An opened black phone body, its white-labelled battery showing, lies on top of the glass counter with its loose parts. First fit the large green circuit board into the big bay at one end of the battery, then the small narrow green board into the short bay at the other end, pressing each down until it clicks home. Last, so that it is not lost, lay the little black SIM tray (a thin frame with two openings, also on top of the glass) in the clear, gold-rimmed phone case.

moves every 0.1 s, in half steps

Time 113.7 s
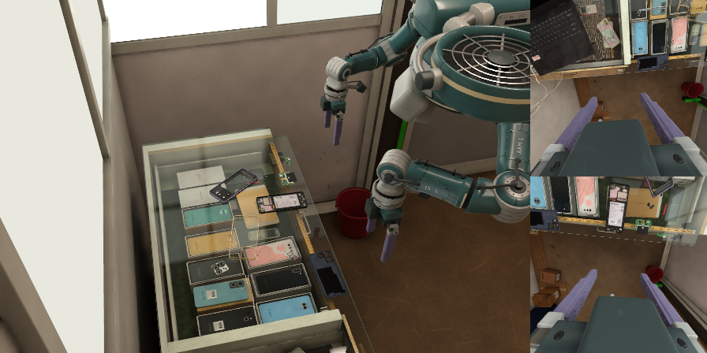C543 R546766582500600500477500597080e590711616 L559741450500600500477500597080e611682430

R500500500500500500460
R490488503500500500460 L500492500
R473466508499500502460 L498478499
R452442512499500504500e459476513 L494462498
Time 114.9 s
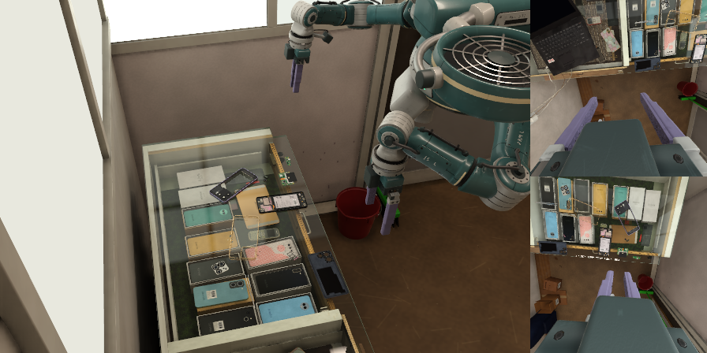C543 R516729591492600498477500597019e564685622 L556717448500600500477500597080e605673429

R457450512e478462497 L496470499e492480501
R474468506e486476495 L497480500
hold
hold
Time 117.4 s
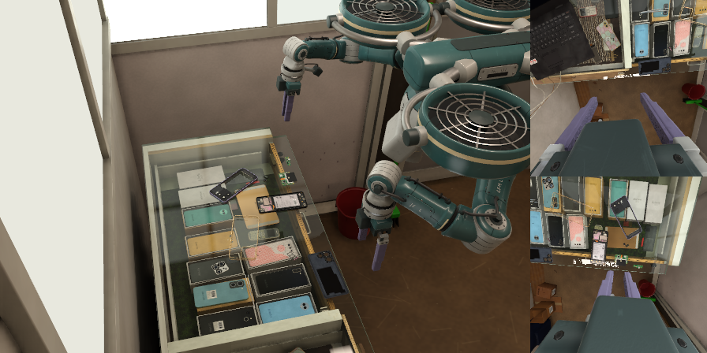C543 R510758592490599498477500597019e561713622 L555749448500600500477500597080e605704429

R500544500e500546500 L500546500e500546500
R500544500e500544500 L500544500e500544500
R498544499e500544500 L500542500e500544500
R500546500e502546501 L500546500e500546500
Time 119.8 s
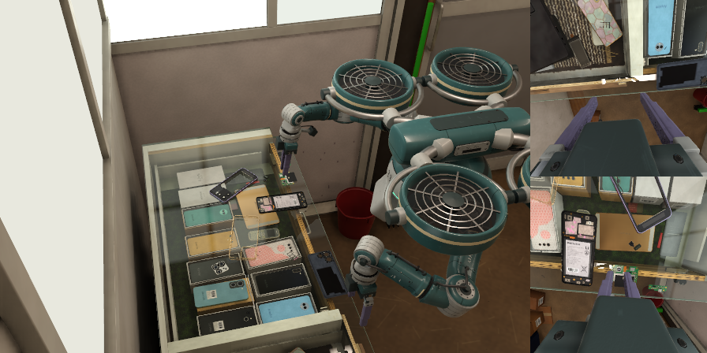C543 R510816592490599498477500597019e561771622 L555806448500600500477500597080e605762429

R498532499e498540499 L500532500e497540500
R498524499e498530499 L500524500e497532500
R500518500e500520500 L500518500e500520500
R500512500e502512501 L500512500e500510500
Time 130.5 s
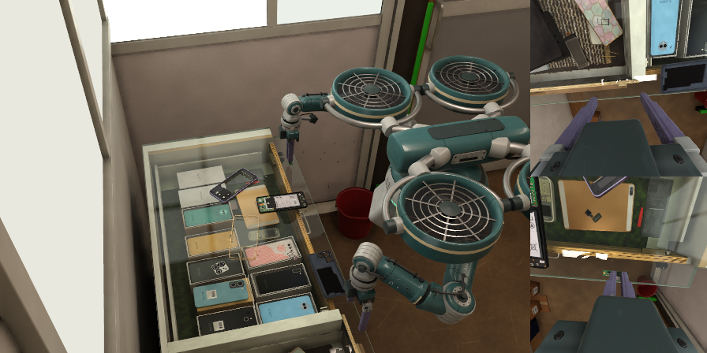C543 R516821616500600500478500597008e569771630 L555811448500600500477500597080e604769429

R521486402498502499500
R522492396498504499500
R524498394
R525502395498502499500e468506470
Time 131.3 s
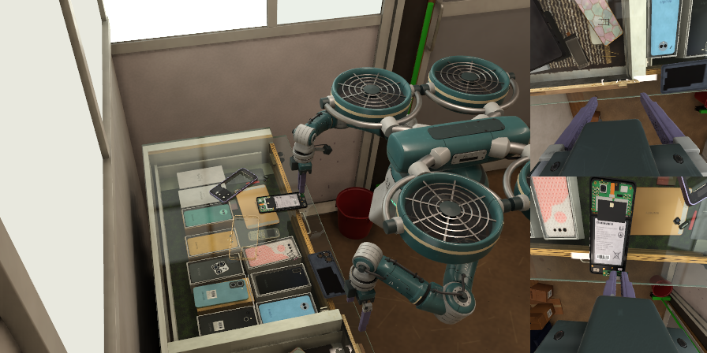C543 R525822575500600501481499598008e557774619 L555811448500600500477500597080e604769429

R506518467498502499500
R502510487
hold
hold
hold
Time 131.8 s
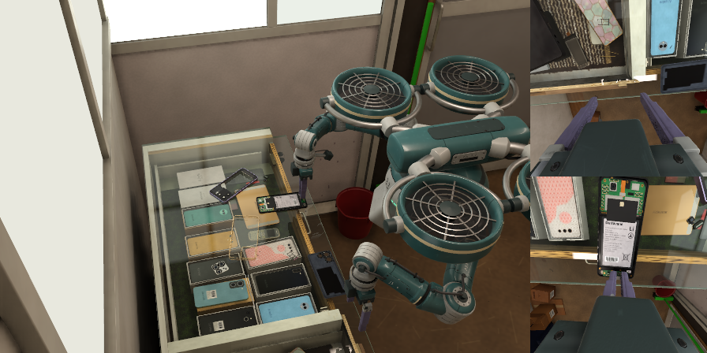C543 R525824572500600500482500598008e556775617 L555811448500600500477500597080e604769429

R499506502
R499510502
R499512502
R500510500
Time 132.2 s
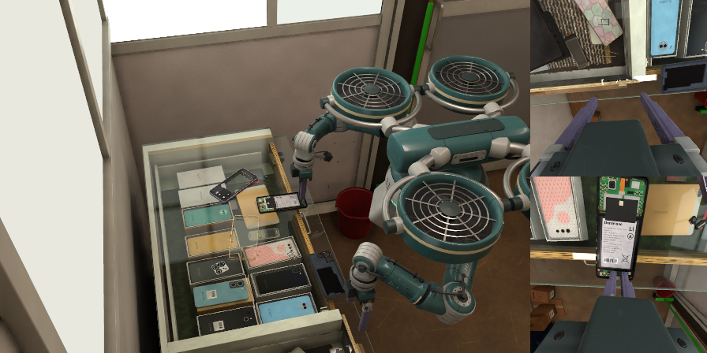C543 R525826572500600500482500598008e556776617 L555811448500600500477500597080e604769429

R500510500
R498508499
R498506499
hold
R500504500
R500502500
R500500500
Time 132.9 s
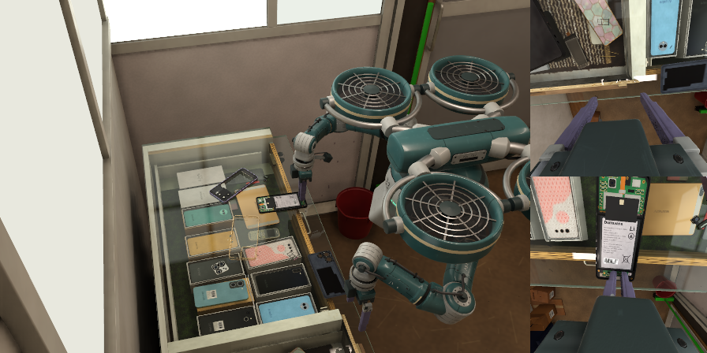C543 R525826572500600500482500598008e556776617 L555811448500600500477500597080e604769429

hold
hold
R500500500500500500505
hold
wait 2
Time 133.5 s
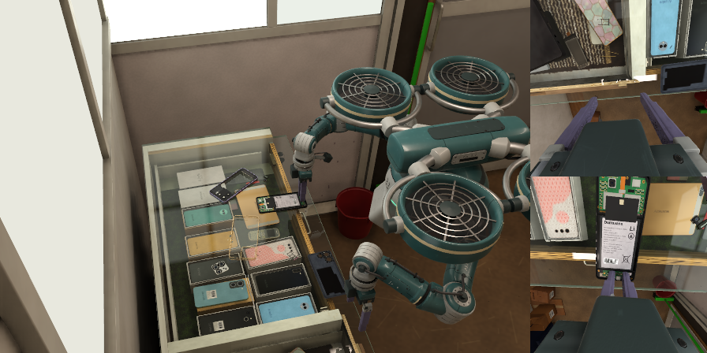C543 R525826572500600500482500598013e556776617 L555811448500600500477500597080e604769429

R500490500
R500474500
R500472500
hold
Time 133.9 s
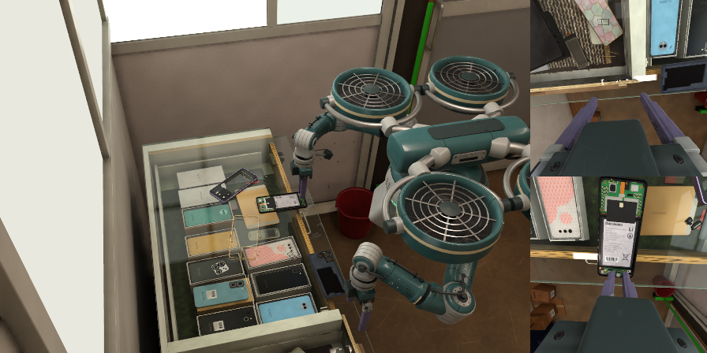C543 R525822572500600500482500598013e556775617 L555811448500600500477500597080e604769429

hold
hold
R496488478497492508529
R490478451494486513500
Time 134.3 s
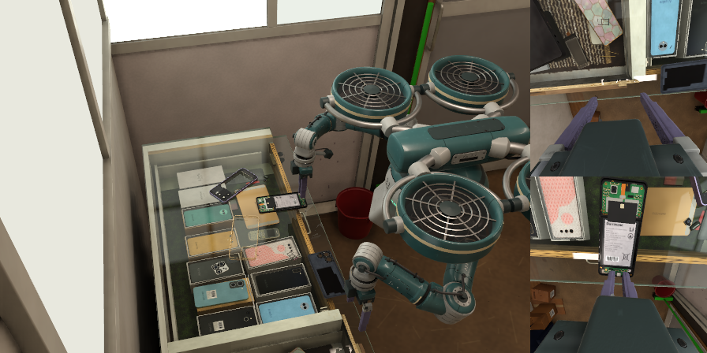C543 R525821571498600499480500598013e555775616 L555811448500600500477500597080e604769429

R484476425490480517500
R483482407489476522500
R482488397488474524500
R482492391488472524500
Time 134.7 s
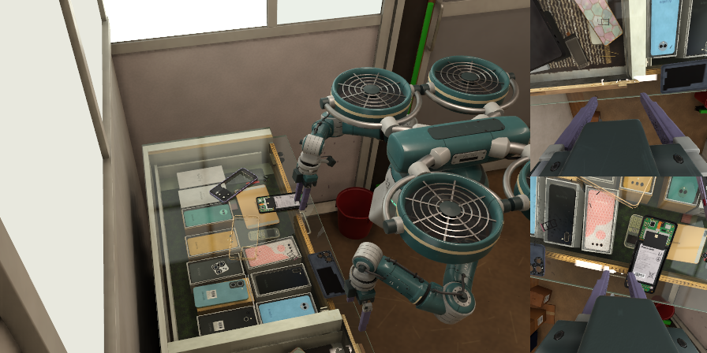C543 R522817552485598491464503593038e550775607 L555811448500600500477500597080e604769429

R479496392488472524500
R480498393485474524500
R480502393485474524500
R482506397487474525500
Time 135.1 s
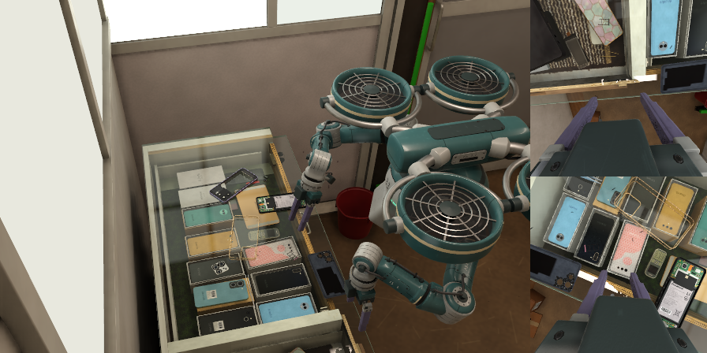C543 R518817530472593478446503584042e546777595 L555811448500600500477500597080e604769429

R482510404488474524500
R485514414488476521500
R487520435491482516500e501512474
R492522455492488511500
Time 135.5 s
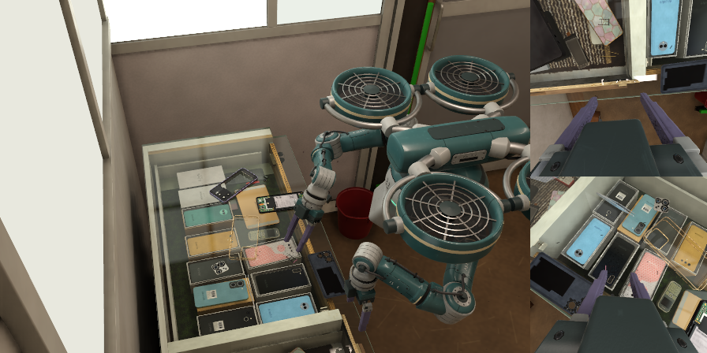C543 R515820512463587466433500574042e546780585 L555811448500600500477500597080e604769429

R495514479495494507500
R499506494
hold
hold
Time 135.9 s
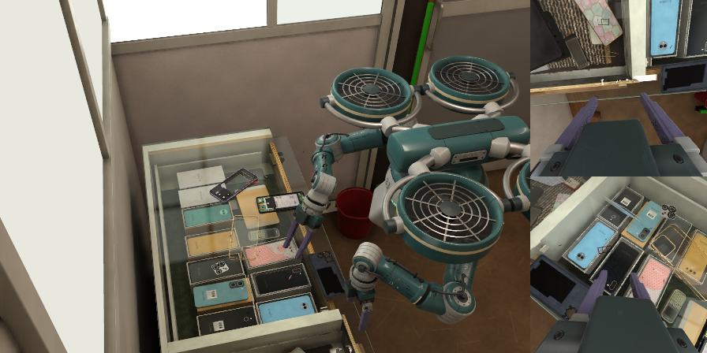C543 R514821509462585463431500572042e546781585 L555811448500600500477500597080e604769429

hold
R495488487499492502500
R491476471495486504500
R484476450494480505500
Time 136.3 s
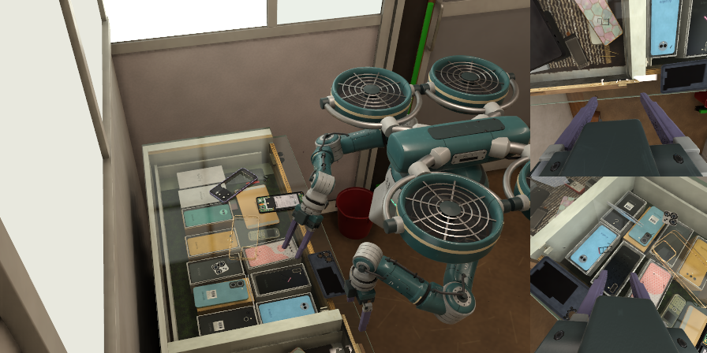C543 R514820507463584461428500569042e546780583 L555811448500600500477500597080e604769429

R481486433494476505500
R481500430493476507500
R482510438491478506500
R487520456494482505500
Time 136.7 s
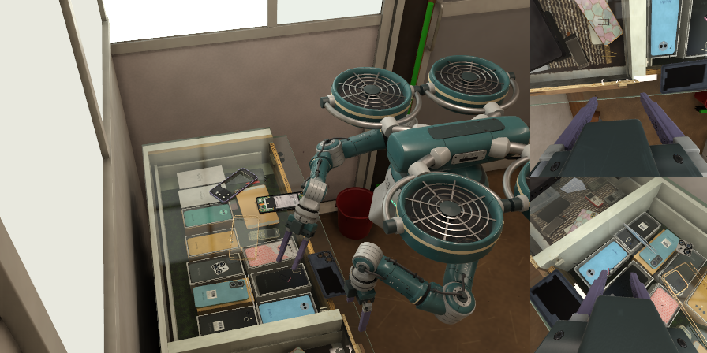C543 R510818494466581451418500557042e546780574 L555811448500600500477500597080e604769429

R492520473495486504500
R496514488
hold
hold
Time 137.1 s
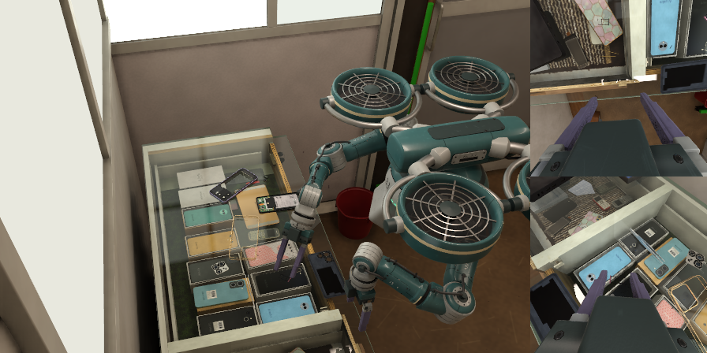C543 R508821489469579447413500550042e547781572 L555811448500600500477500597080e604769429

hold
R501512498500498500500
R502522497
R502524497
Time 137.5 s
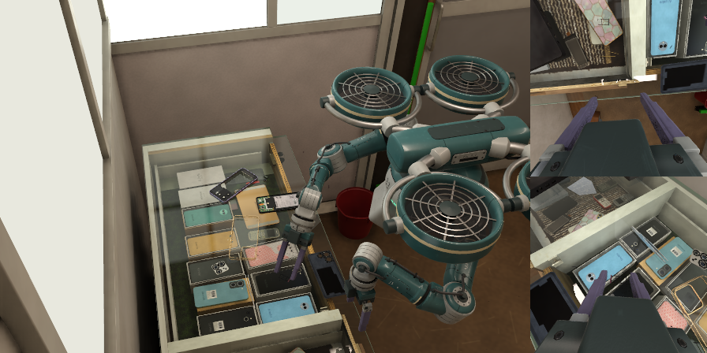C543 R509824488470579446413500549042e547782572 L555811448500600500477500597080e604769429

R500518500
R499512502
R499508502
hold
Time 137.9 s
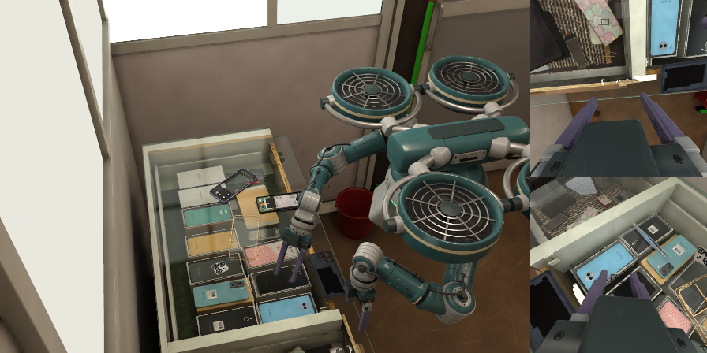C543 R509826489470579446413500549042e548783572 L555811448500600500477500597080e604769429

hold
R500500500500500500487
hold
hold
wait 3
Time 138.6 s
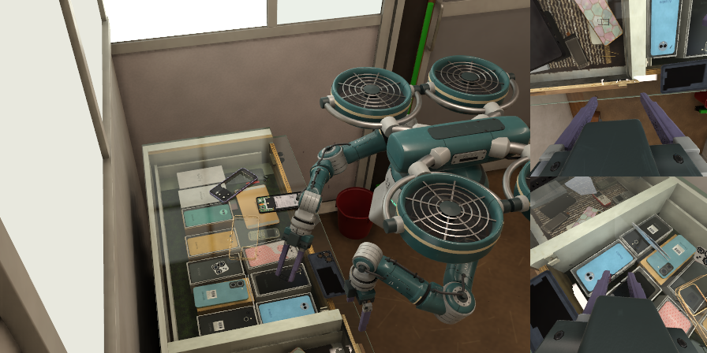C543 R508826489470579446413500549033e548783572 L555811448500600500477500597080e604769429

hold
R500490500500500500495
R499478502
R491468513500506500500
R478464528500514500500
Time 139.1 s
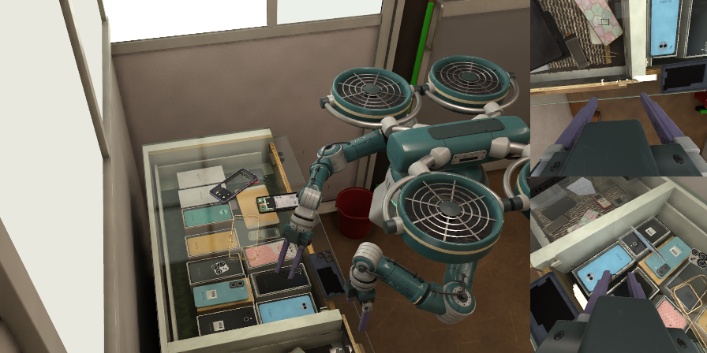C543 R508822490469579447414500551032e547782573 L555811448500600500477500597080e604769429

R460464553500522500500
R446470569500526500500
R441478580500528500500e492482546
R441486586500528500500
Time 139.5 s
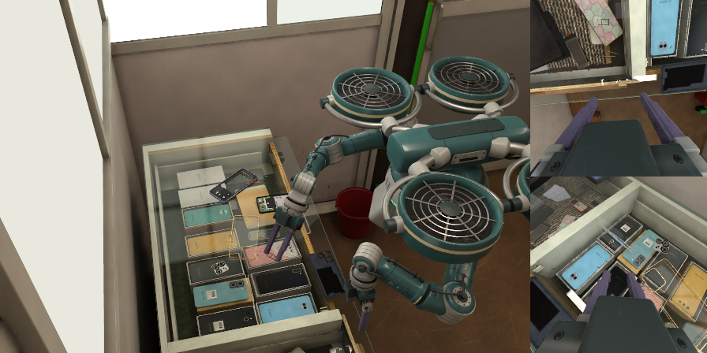C543 R498816503460578453424500565032e545779581 L555811448500600500477500597080e604769429

R441496586500528500500
R440504585501528498500
R443512580501528498500
R448518573502524501500
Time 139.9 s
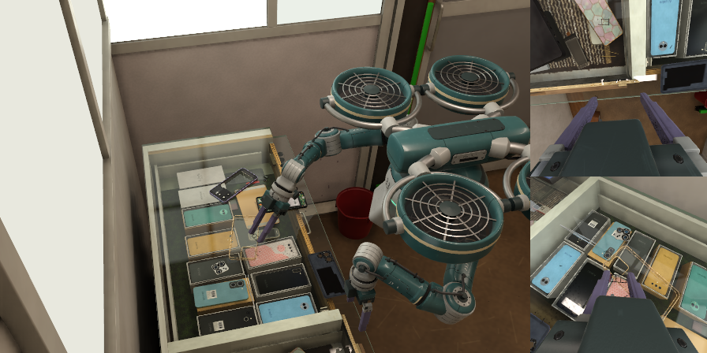C543 R485816520452579462438501579032e546778588 L555811448500600500477500597080e604769429

R461522555502520501500
R475522536502514501500
R488516516
hold
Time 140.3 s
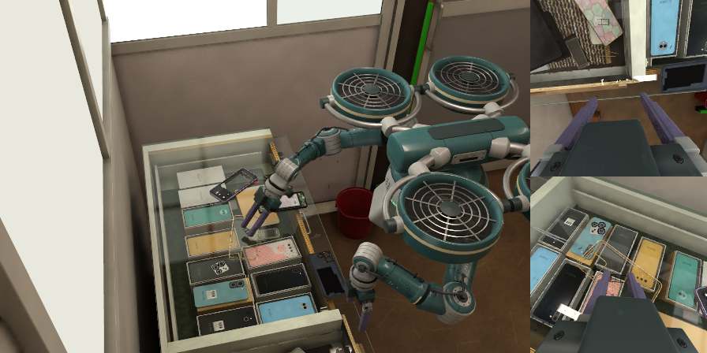C543 R480820529448579468447500585032e546779591 L555811448500600500477500597080e604769429

hold
hold
R498510496
R494520491
